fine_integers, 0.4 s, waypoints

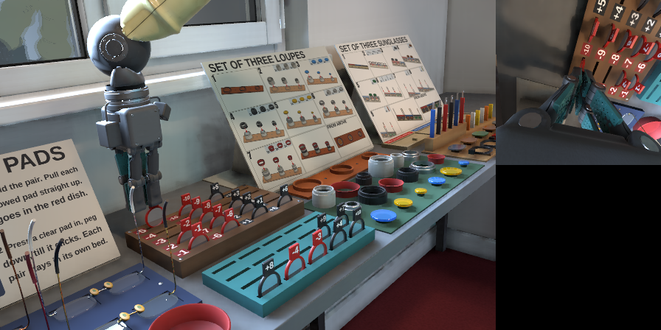R 749 87 55, 0 0 -100, -99 10 0, 3. Camera 198 463 294, 63 -72 -30, -77 -64 -8
74933,8659,5496,-21058,23281,-26,273

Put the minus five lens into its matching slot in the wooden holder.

74955,8638,3872,-21052,23280,-31,1673
